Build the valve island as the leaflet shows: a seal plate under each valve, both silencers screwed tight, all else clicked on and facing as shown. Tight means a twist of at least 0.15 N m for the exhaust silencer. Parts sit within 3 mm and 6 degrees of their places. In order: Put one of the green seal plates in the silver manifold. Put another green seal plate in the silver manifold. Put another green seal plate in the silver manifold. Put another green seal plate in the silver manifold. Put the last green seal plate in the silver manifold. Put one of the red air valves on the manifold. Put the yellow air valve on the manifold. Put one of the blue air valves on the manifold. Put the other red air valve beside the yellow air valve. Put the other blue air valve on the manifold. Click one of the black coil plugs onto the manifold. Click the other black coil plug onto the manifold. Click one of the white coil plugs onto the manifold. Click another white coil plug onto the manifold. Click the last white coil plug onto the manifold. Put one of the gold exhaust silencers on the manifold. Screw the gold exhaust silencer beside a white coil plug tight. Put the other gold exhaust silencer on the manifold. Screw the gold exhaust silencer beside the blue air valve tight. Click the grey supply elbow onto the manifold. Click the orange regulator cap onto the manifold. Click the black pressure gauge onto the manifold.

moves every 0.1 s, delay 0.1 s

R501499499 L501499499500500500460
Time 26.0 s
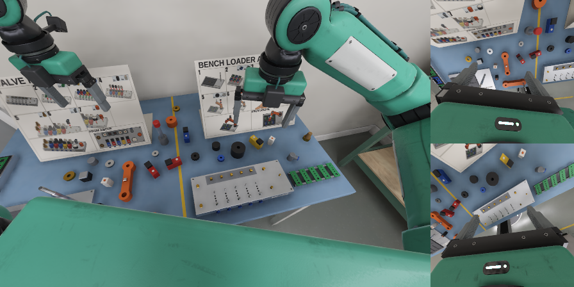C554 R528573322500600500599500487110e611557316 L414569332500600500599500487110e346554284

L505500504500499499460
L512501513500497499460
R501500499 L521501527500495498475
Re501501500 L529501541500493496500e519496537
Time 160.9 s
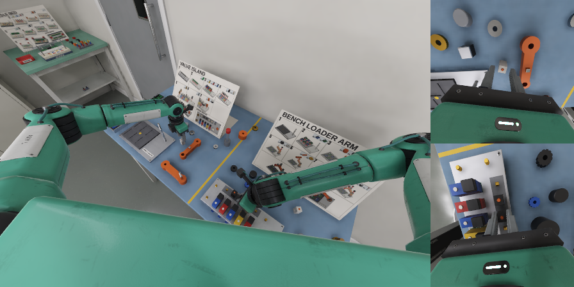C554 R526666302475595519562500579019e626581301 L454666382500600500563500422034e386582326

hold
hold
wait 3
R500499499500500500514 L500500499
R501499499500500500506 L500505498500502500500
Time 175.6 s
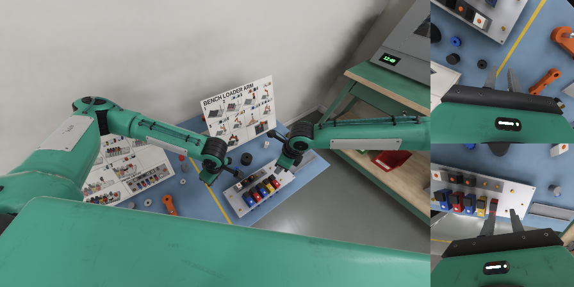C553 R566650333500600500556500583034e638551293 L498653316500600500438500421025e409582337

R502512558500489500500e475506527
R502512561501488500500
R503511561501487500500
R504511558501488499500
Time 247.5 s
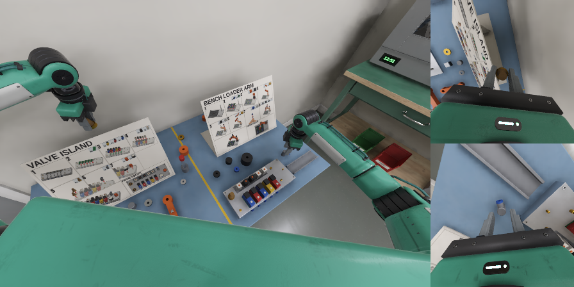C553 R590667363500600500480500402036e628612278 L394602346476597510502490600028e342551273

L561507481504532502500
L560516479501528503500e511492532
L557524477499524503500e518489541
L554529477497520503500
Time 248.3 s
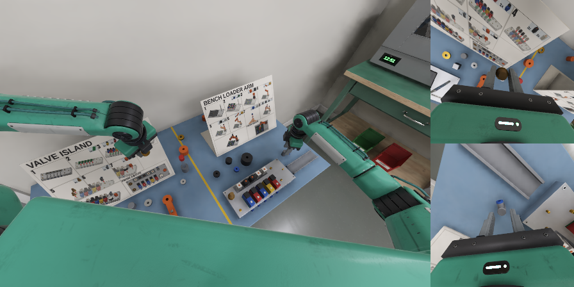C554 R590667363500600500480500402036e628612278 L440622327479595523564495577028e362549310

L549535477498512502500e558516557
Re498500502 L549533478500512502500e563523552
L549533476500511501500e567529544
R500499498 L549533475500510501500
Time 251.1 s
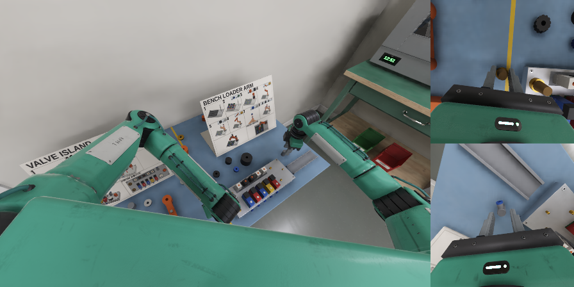C554 R590667363500600500480500402036e627612278 L497675301483592534590500544028e438596336

L500505500e497506497
L500504500e494508496
L499503499
L499499499e501497502
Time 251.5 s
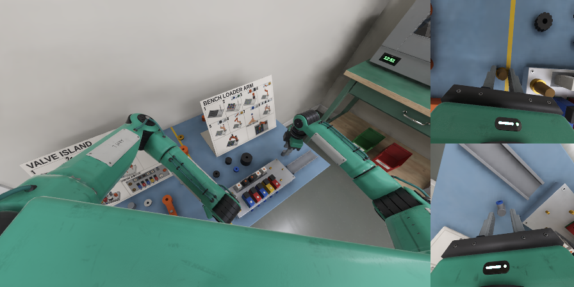C554 R590667363500600500480500402036e627612278 L498677301483592534590500544028e437599335

hold
hold
hold
hold
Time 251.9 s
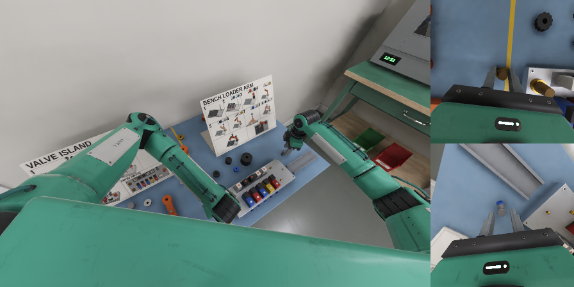C554 R589667363500600500480500402036e627612278 L498676301483592534590500544028e437597336

hold
L499500500500500500514
L499500500500500500505
L499500499
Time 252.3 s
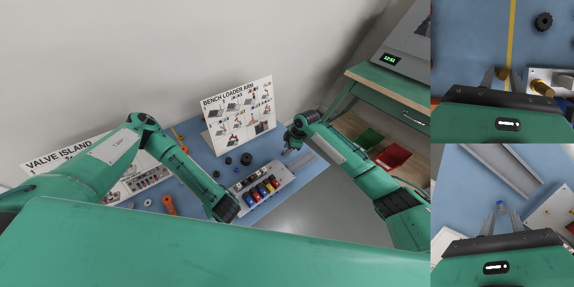C554 R590667363500600500480500402036e627612278 L498676301483592534590500544033e437597336

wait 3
L499499499
hold
L499493499
L499483499
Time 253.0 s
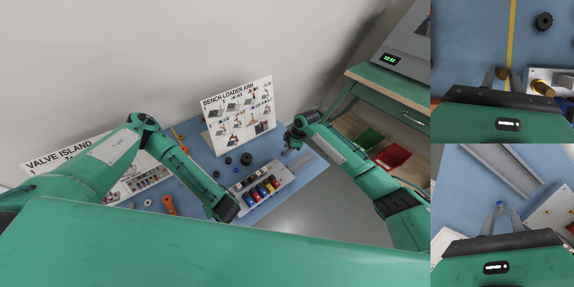C554 R590667363500600500480500402036e627612278 L498675301483592534590500544033e437597336

L499473499
L499465500498501499500e495480508
L500467499493504498508
L500478499486509496500
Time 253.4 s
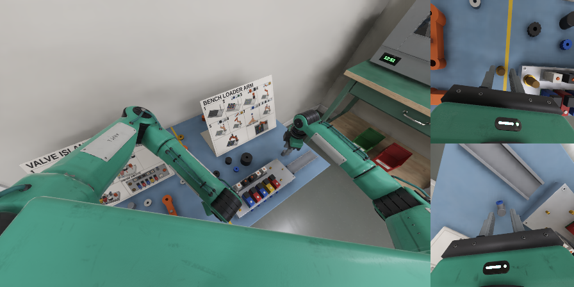C554 R589667363500600500480500402036e627612278 L498663301485594530591501542034e434590339

L500490498481513494500
L500496498480514493500
L500502498483512493500
L500511498489508495500
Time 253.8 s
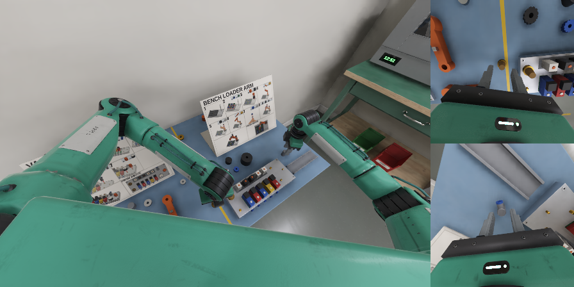C554 R590667363500600500480500402036e628612278 L499660300497600506597501524041e420585339

L499515498494504497500e489502497
L499513498e496503498
L499507500
L499503499
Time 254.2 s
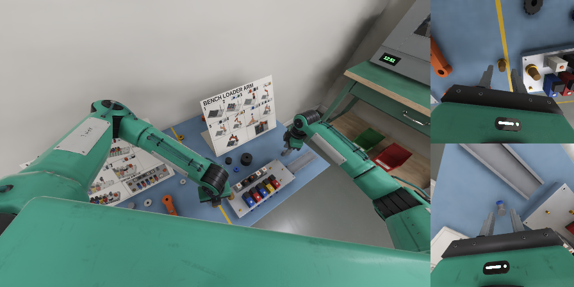C554 R590667363500600500480500402036e627612278 L498666300500600500598500520041e417587338

L499500499500501500500
hold
L499499499500500500500
L499504499
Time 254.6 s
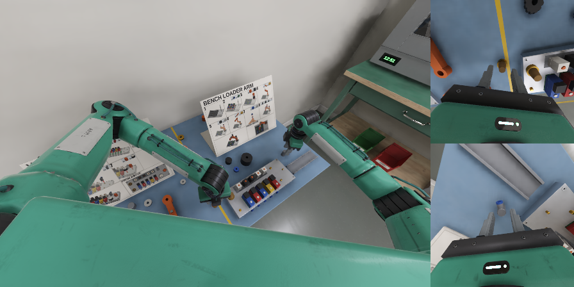C554 R590667363500600500480500402036e627612278 L498666300500600500598500520041e417587338

L500512498
L500520497
L500523498
L500520499
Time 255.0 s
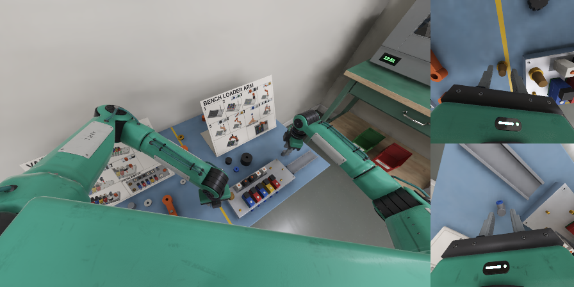C554 R590667363500600500480500402036e627612278 L499674299500600500598500520041e418592336

L499514499
L499507499
L499503499
L499500499e502497502
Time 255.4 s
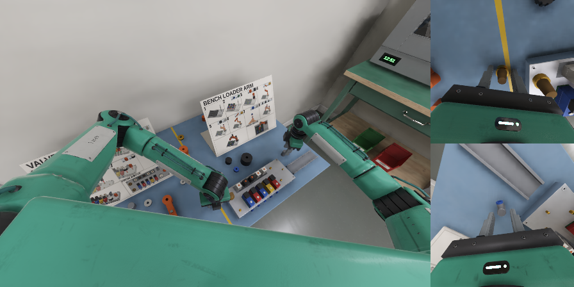C554 R590667363500600500480500402036e627612278 L499678299500600500598500520041e418594335

hold
L499499499500500500477
hold
hold
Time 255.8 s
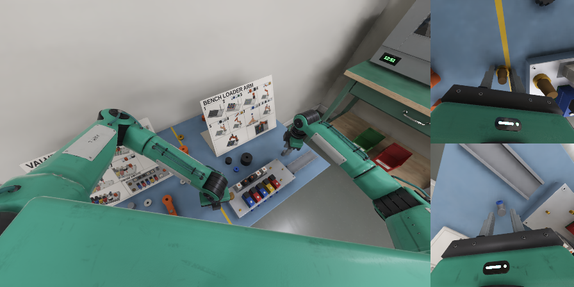C554 R590667363500600500480500402036e627612278 L498678299500600500598500520028e418593336

L499500500
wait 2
L499489500
L500476500
L503462499500501500500
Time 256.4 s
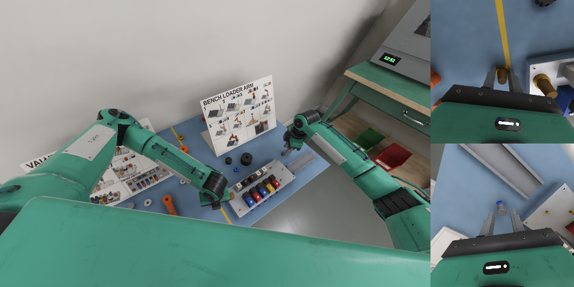C554 R590667363500600500480500402036e627612278 L498676299500600500598500520028e418593336

L507455497500504500500e508475510
L521461492500511500500e527477512
L536473487500517500500e545485511
L546488485500521501500e556496506
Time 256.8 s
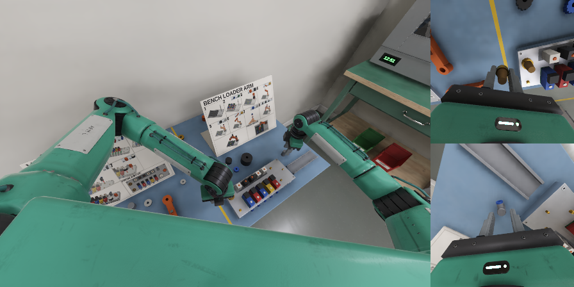C554 R590667363500600500480500402036e628612278 L503660298500600500599500512028e423584340

L548498485500521500500e556500501
L537507488500517499500e542503498
L523513491500512499500
L510517495500506499500
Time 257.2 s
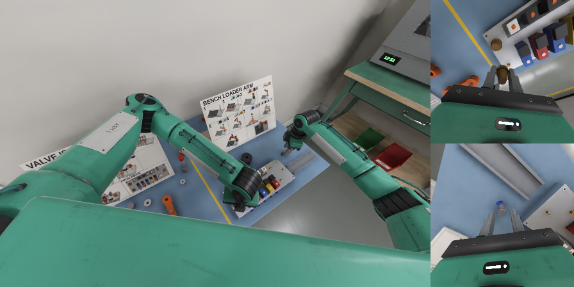C554 R589667363500600500480500402036e627612278 L522659292499600500598501482028e447584341

L503518498
L501515499500501500500
L500510499
L500504499
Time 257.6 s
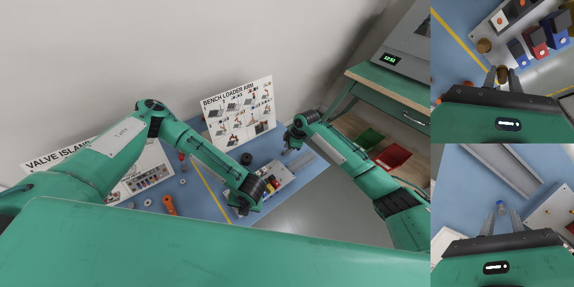C554 R589667363500600500480500402036e627612278 L525666292499600500597500478028e449588339

hold
hold
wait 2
L499500498
L498501498
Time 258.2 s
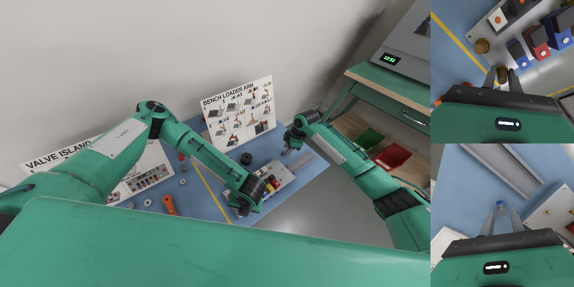C554 R589667363500600500480500402036e627612278 L525667292500600500597500478028e449588339

L498502498
L499503499
L499505499
L499504499
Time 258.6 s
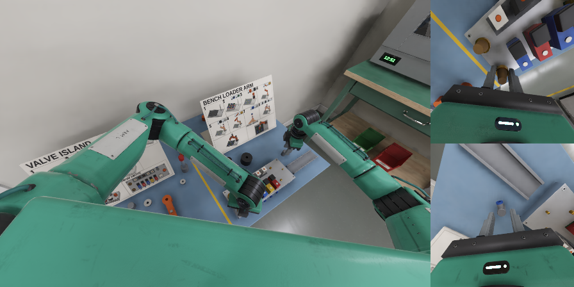C554 R589667363500600500480500402036e627612278 L525668291499600500597501478028e449589339

hold
L499499499
hold
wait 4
L500500498500516499500
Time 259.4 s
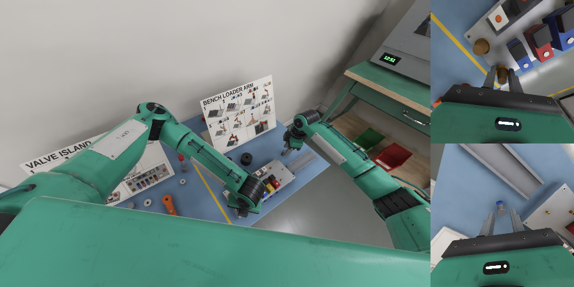C554 R589667363500600500480500402036e627612278 L524669291499600500597500478028e449589339

L500501498500533499500
L500501498500547500500e513477506
L500501498500555500500
L500501498500559500500
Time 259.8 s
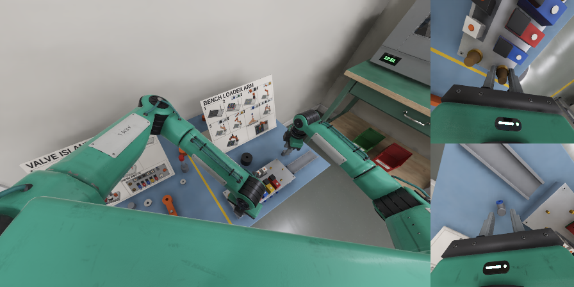C554 R590667363500600500480500402036e627612278 L525669291500600500566500425028e454581341

L499501498500560500500e515473504
L499501498500560500500
L499501498500559500500e518473501
L499501497500559500500
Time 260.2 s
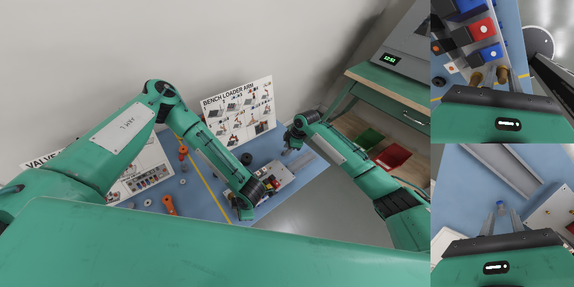C554 R590667363500600500480500402036e627612278 L524669291500600500495500400028e459572341

L499501497500560500500
L500500497499560500500
L499500497499559500500e507489499
L499500498500559500500e500500500
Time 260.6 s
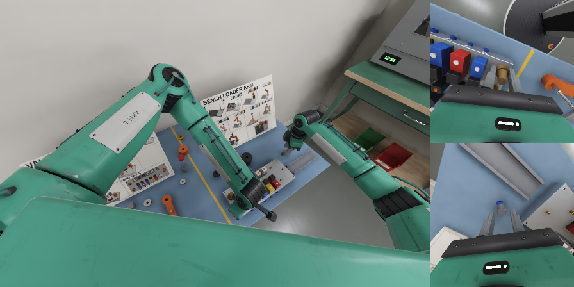C554 R589667363500600500480500402036e627612278 L524669291500600500414500449028e466561341

L499500498500559500500e499502500
L499500498499559500500e498504500
L500500497499560500500e501499500
L500500497500560500500e500502500
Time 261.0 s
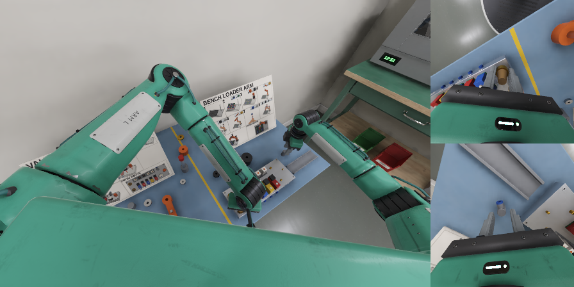C554 R589667363500600500480500402036e627612278 L524669291500600500406500533028e467561341

L500501498500559500500e503499499
L500500498499559500500e499502500
L500500498499558500500e500500500
L500500498499551499500e497505500
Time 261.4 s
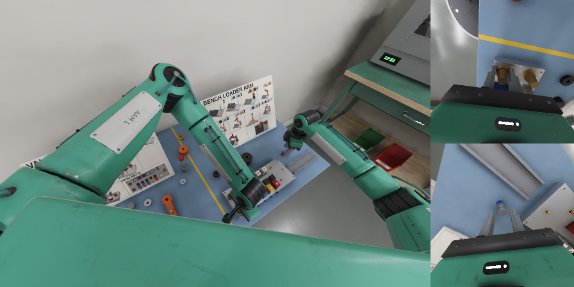C554 R589667363500600500480500402036e627612278 L524669291499600500464500593028e467561341

L500500497499541499500e499501500
L500499497499524499500
L500497497499509500500
hold
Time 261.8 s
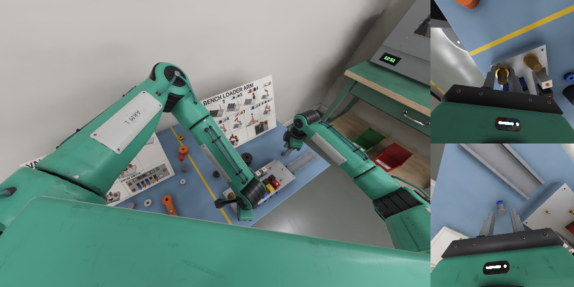C554 R589667363500600500480500402036e627612278 L524669291499600500502500600028e467561340

hold
L500498497500485499514
L500499497500468499506
L499500499500455500500
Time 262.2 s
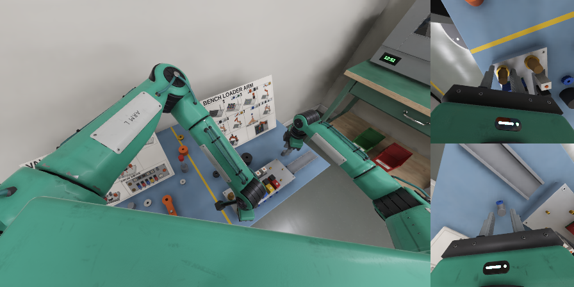C554 R589667363500600500480500402036e627612278 L524669291500600500480500598035e465563341

L499500500500448500500
L499500499500445500500
L499500499500444500500
L499500499500444500500
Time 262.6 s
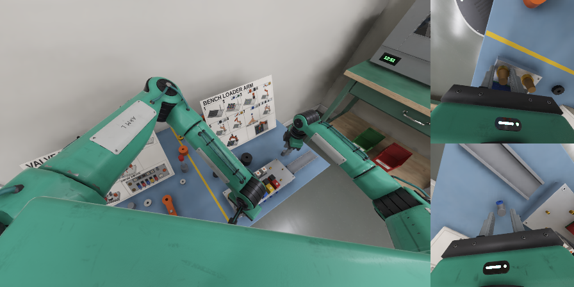C554 R589667363500600500480500402036e627612278 L525669291500600500416500555034e458574341

L499500499500444500500
L499499499501445500500
L499499500501445500500
L499500500500444500500
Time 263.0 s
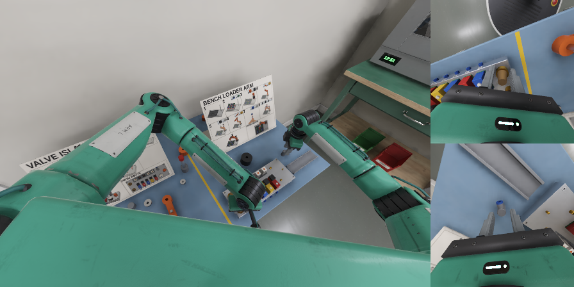C554 R589667363500600500480500402036e627612278 L525669291500600500403500476034e451585340

L499500499500444500500
L499500499501444500500
L499499499501444500500e488525491
L499499499500444500500
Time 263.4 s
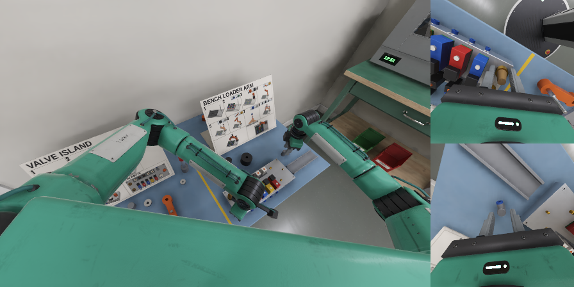C554 R589667363500600500480500402036e627612278 L525669291500600500453500412034e445597336

L499500499500445500500
L499500499500445500500
L499500500501444500500
L499500499501444500500e490526483
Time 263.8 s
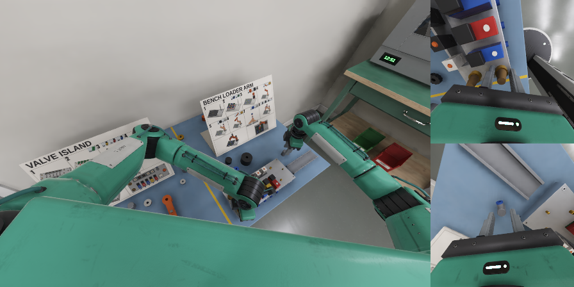C554 R589667363500600500480500402036e627612278 L525669291500600500533500406034e440609329

L499500499500444500500
L499500500500445500500
L499500500501445500500
L499499499501444500500e494527477
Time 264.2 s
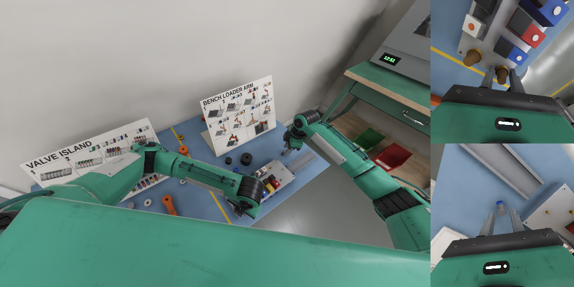C554 R589667363500600500480500402036e627612278 L525669291500600500592500460034e437621320

L499499498500445500500
L499499499500452500500
L499500499501465500484
L499500499501494500500e500501499
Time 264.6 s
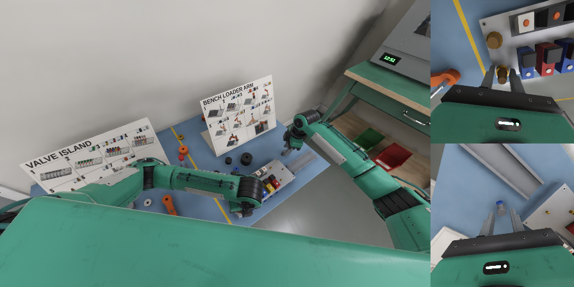C554 R589667363500600500480500402036e627612278 L525669291499600500596501528028e436631310

L500500499501524500500
L500500499500544499500
L500500499500554499500e503471528
L500500499500559500500
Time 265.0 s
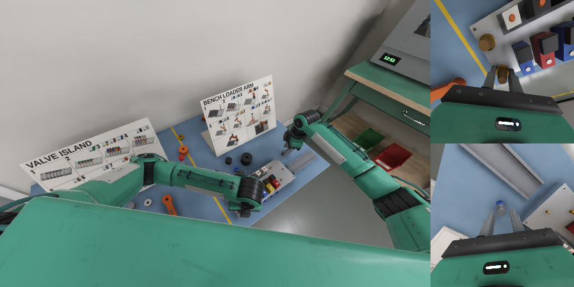C554 R590667363500600500480500402036e627612278 L525669291500600500599500486028e436626315

L500500499500559500500
L500500499500559500500
L500500499500559500500e510468523
L501500498500559500500
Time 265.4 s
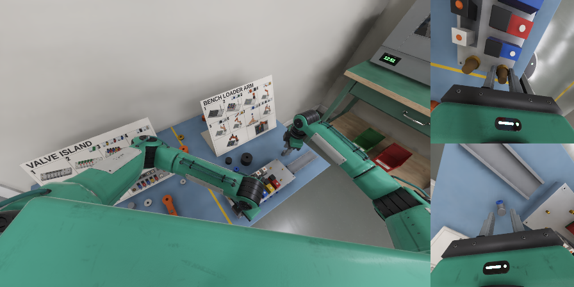C554 R590667363500600500480500402036e628612278 L525669291500600500544500410028e440610328

L501500498500559500500
L501500498500560499500
L501500497499560499500e513468516
L501500497499559500500
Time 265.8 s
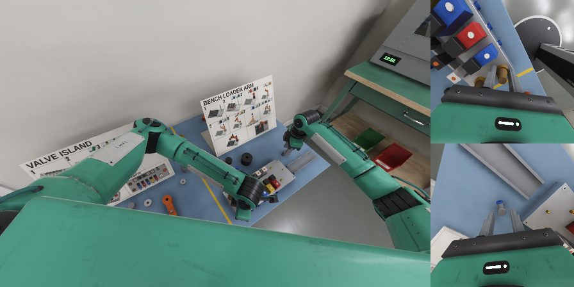C554 R590667363500600500480500402036e628612278 L524669291500600500471500404028e444601334

L501500497500559500500
L501500497500559499500
L500500497499559499500
L500500497499559500500
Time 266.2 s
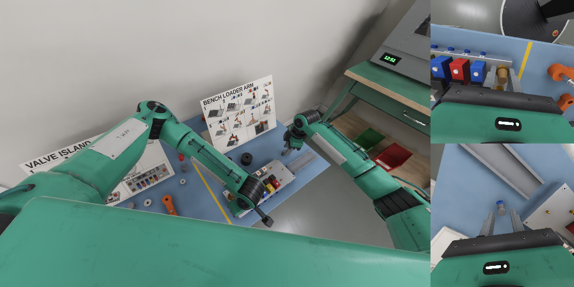C554 R590667363500600500480500402036e628611278 L525669292500600500409500459028e449588339

L500499497500560500500e518471505
L500500497500560500500
L499500497499559500500
L499500497499559500500
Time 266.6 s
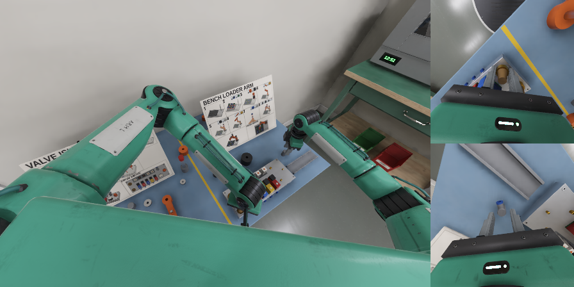C554 R589667363500600500480500402036e627612278 L525669292500600500415500552028e458574341

L499499497499559500500
L498499497499559500500e518473499
L498499497500558500500
L498499497500551500500
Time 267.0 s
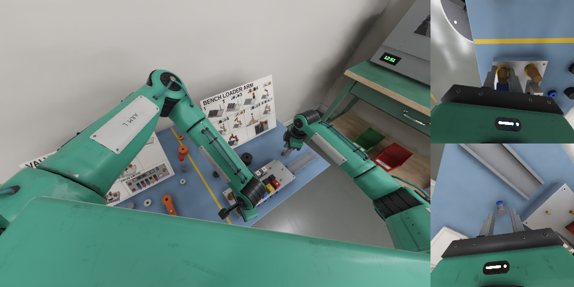C554 R589667363500600500480500402036e627612278 L525669291500600500484500599028e466563341

L498499498499540500500
L498499498499524500500
hold
hold
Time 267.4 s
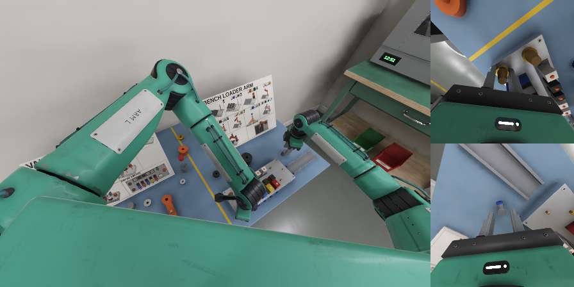C554 R589667363500600500480500402036e627612278 L525669291500600500522500597028e469559340

L498499498500500500500
hold
hold
L499499499
L499499499500500500500
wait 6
L499499499500497500515
